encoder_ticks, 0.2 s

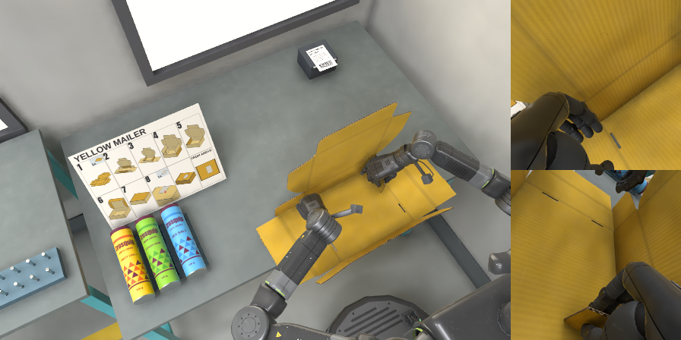R joints 47 32 -45 85 75 -72 -42, 504 -124 819, 0 0 -100, 27 96 0, 0, tips 16 29 123, 20 41 122, 5 42 122, -12 47 122, -28 88 109. L joints 63 47 -70 116 43 -70 66, 476 125 888, -3 -18 -98, -99 10 1, 37, tips 15 -21 124, 21 -73 125, 4 -74 125, -12 -73 122, -28 -76 109. Torso joints 288. Base. Camera 94 471 2112, 44 -17 -88, -43 -90 -4
2583,2412,1536,3017,2902,1233,1567,0,16,29,123,20,41,122,5,42,122,-12,47,122,-28,88,109,2759,2580,1248,3367,2537,1254,2797,37,15,-21,124,21,-73,125,4,-74,125,-12,-73,122,-28,-76,109,288,0,0,2048

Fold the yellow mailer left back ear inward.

2577,2411,1534,3008,2901,1237,1560,0,21,53,115,18,25,111,5,35,118,-12,47,122,-28,88,110,2769,2643,1273,3337,2592,1301,2765,33,15,-24,124,21,-70,125,4,-71,125,-12,-72,122,-27,-74,110,288,0,0,2048
